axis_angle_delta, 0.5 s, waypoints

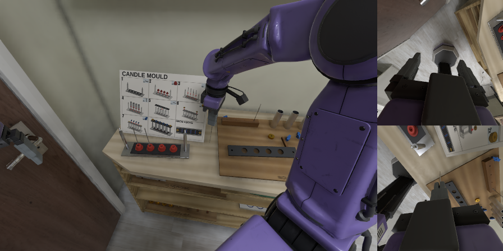R 432 -365 1033, 0 0 -100, 51 -86 0, 2. L 511 186 1106, 0 0 -100, 0 -100 0, 94. Base. Head -34 43. Camera 119 -46 1425, 60 -41 -69, -56 -83 0

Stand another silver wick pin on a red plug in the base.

right position: 6.8 15.2 -0.1; rotation: 0.02 -0.01 1.00 18.2; gripper: 0.0
left position: 0.0 -0.1 0.0; rotation: -0.44 -0.89 -0.09 0.1
base: 0.0 0.0 0.0
